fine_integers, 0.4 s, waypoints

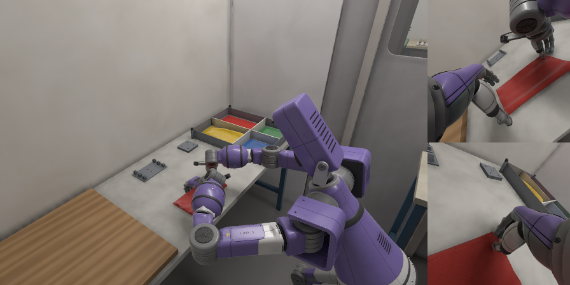R 710 -110 817, -1 2 -100, 60 -80 -2, 17, tips 15 31 124, 21 62 125, 4 63 125, -13 63 122. L 597 121 912, 15 -2 -99, -98 15 -15, 90, tips 15 5 124, 21 -99 125, 4 -99 126, -13 -99 122. Base. Camera -38 793 1760, 53 -67 -52, -79 -61 -2
71032,-11032,81695,-29592,-9934,80,1655,1509,3114,12399,2105,6244,12530,382,6295,12537,-1287,6290,12202,59724,12094,91178,-19781,23062,-1710,8962,1468,544,12443,2112,-9932,12548,382,-9904,12555,-1271,-9921,12200,0,0,0

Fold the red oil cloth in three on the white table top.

71005,-10922,81508,-29609,-9934,73,292,1597,4349,12050,2104,5516,12332,383,5847,12339,-1287,5690,12202,59741,12084,91175,-19811,23066,-1683,8913,1475,456,12445,2104,-9908,12543,388,-9839,12553,-1266,-9857,12194,3,0,0
